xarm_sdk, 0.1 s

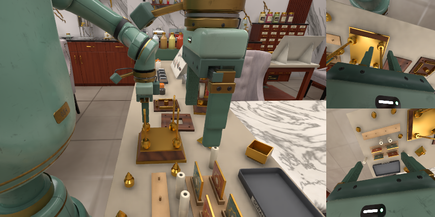R 399 -99 257, 0 0 -100, 0 100 0, 110. L 308 189 101, 0 0 -100, 0 100 0, 40. Base. Camera 325 -337 386, 7 89 -44, 100 -7 2
right.set_servo_cartesian([399.2, -99.1, 256.9, -180.0, -0.1, -180.0])
right.set_gripper_position(850)
left.set_servo_cartesian([307.8, 189.0, 100.5, 179.8, 0.2, -179.9])
left.set_gripper_position(311)
base.move(0.0, 0.0, 0.0)

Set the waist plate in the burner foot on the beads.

right.set_servo_cartesian([399.2, -99.2, 257.0, -180.0, -0.1, -180.0])
left.set_servo_cartesian([307.5, 188.6, 117.5, 179.8, 0.2, -179.9])
